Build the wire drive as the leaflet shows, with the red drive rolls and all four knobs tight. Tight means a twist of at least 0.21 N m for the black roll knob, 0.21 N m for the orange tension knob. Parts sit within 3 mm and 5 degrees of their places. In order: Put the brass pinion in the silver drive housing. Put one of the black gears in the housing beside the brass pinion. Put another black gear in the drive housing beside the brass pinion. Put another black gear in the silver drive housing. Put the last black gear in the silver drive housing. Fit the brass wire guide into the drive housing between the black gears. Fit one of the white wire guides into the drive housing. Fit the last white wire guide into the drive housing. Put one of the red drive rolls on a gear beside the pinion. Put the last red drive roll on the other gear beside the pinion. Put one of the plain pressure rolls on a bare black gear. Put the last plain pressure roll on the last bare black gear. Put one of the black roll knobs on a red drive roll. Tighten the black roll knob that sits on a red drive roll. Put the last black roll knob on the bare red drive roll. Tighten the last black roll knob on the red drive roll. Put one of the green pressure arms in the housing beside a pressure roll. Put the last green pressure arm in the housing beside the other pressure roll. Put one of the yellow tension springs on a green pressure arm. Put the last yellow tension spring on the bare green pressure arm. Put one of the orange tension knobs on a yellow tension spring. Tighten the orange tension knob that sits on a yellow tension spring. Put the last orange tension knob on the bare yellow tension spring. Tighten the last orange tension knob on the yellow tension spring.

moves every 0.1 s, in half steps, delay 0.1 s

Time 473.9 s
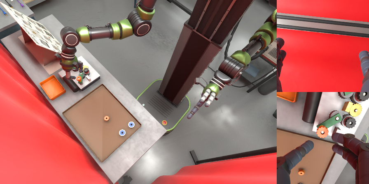C565 R433708372503600506539494592033t500474646i512524646m488524646e517660421 L574661306434493426495600495126t500575645i512426647m488426647e676631405

R559506432500446500500i500501500
R574532414500430500500
R578542407500426500500
R577546407500426500500
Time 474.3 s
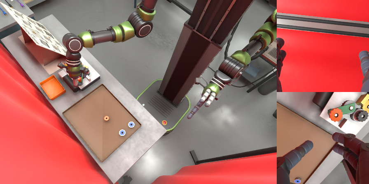C565 R444711359500600507503493600034t500474646i512525646m488525647e518660418 L574661306434493426495600495126t500575645i512426647m488426647e676631405

R577546407498426499500
R578546407498426499500
R578544407498424499500
R578544407500424500500
